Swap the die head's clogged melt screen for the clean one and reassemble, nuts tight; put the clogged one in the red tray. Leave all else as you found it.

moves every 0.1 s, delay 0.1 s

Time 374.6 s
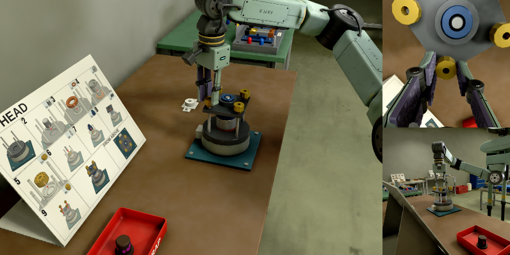C534 R512616461500600500558500419026e597577481

R500501500500552500500
R500501500500554500500
R500501500499554500500e502493497
R501501500500554500500e501498499
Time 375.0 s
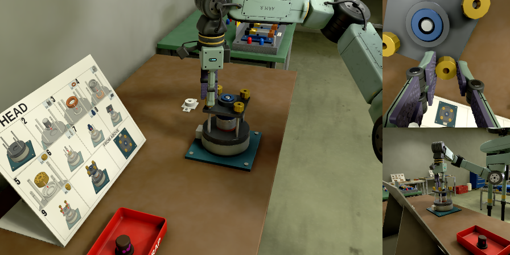C534 R512616461500600500494500400026e599571479

R500501500500554500500e499503501
R500501500499554500500e500500500
R500501500499553500500e499503501
R501501500500555500500e501499500
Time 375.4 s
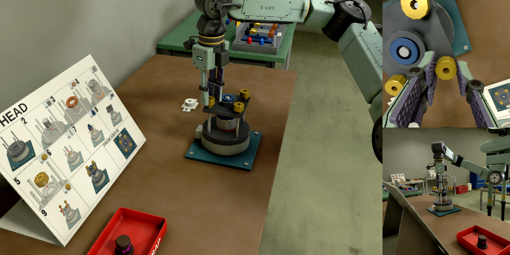C534 R512616461500600500424500435026e599571479

R501501500500554500500e500502501
R501501500500554500500e500500500
R501500500499555500500e498503501
R501500500499554500500e501499500
